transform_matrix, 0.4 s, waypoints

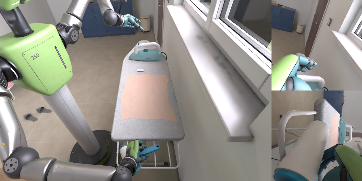R 647 -129 880, 50 52 -69, -72 69 0, 23, tips 15 26 124, 24 64 125, 5 64 125, -10 43 56, -22 42 51. L 415 461 1224, 69 45 -57, 52 -85 -3, 96, tips 15 12 123, 21 -106 124, 4 -106 125, -13 -107 122, -28 -104 102. Camera 770 -387 1547, -33 64 -69, 92 38 -8
right matrix: -0.478 -0.722 0.500 0.647 -0.497 0.692 0.524 -0.129 -0.724 0.002 -0.690 0.880; gripper: 0.023; thumb: 0.015 0.026 0.124; index: 0.024 0.064 0.125; middle: 0.005 0.064 0.125; ring: -0.010 0.043 0.056; little: -0.022 0.042 0.051
left matrix: 0.500 0.524 0.689 0.415 0.279 -0.851 0.445 0.461 0.820 -0.031 -0.572 1.224; gripper: 0.096; thumb: 0.015 0.012 0.123; index: 0.021 -0.106 0.124; middle: 0.004 -0.106 0.125; ring: -0.013 -0.107 0.122; little: -0.028 -0.104 0.102

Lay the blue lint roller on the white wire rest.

right matrix: -0.477 -0.718 0.508 0.648 -0.490 0.696 0.524 -0.130 -0.730 0.001 -0.684 0.879; gripper: 0.034; thumb: 0.015 0.020 0.124; index: 0.024 0.072 0.125; middle: 0.005 0.072 0.125; ring: -0.010 0.042 0.058; little: -0.021 0.041 0.052
left matrix: 0.500 0.524 0.689 0.415 0.278 -0.851 0.445 0.461 0.820 -0.031 -0.572 1.224
